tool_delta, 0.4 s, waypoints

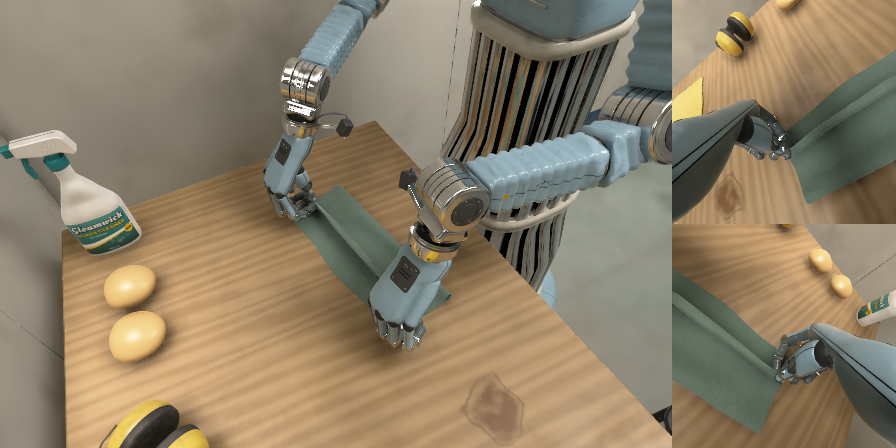R -112 612 606, 41 86 29, -71 50 -50, 0, tips 15 80 126, 27 88 127, 6 93 127, -11 90 122, -28 93 107. L 59 612 354, 41 87 29, 71 -50 50, 0, tips 13 -81 126, 21 -93 127, 6 -93 128, -11 -90 122, -28 -93 106. Camera 644, -7 75 66, 100 9 0

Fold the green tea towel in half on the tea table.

R498503501501500500500t503522490i494489495m500489496r500500500l500500500 L498497500500499500500t505478490i500517494m500509497l500500500
